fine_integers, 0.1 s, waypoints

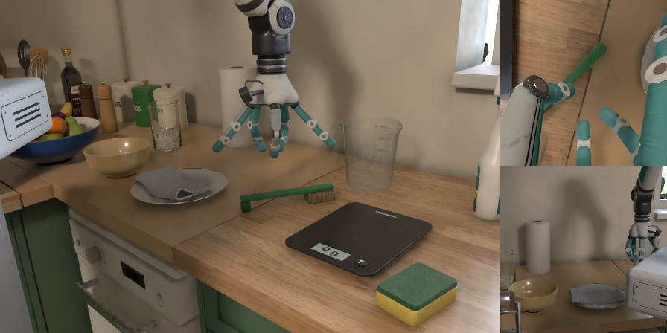R 389 -444 120, -6 3 -100, 100 7 -6, 44, tips 0 -30 146, 112 -36 131, 18 24 147, -18 24 147, -113 -37 129. Camera -507 -408 390, 95 1 -32, -1 -100 -5
38924,-44350,11985,-20900,-22501,302,4409,0,-3032,14638,11151,-3585,13058,1752,2410,14652,-1765,2427,14685,-11278,-3655,12928

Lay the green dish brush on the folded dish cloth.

37808,-47488,12052,-19718,-24397,-24,4364,0,-3015,14633,11298,-3618,12901,1701,2356,14651,-1801,2374,14619,-11315,-3634,12889
